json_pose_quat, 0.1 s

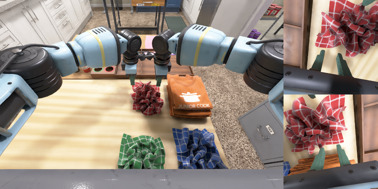R 610 -84 843, 0 0 -100, 100 0 0, 33. L 625 47 837, 0 0 -100, -100 0 0, 33. Base. Head 0 53. Camera 199 0 1271, 61 0 -80, 0 -100 0
{"right": {"position": [0.610, -0.084, 0.843], "rotation": [0.001, -0.708, -0.706, 0.002], "gripper": 0.033}, "left": {"position": [0.625, 0.047, 0.837], "rotation": [0.000, 0.706, -0.708, 0.000], "gripper": 0.033}, "base": [0.000, 0.000, 0.000], "head": [0.000, 0.921]}

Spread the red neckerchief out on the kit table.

{"right": {"position": [0.622, -0.086, 0.837], "rotation": [-0.002, -0.705, -0.709, -0.001], "gripper": 0.030}, "left": {"position": [0.638, 0.046, 0.830], "rotation": [0.000, 0.709, -0.705, -0.001], "gripper": 0.030}}
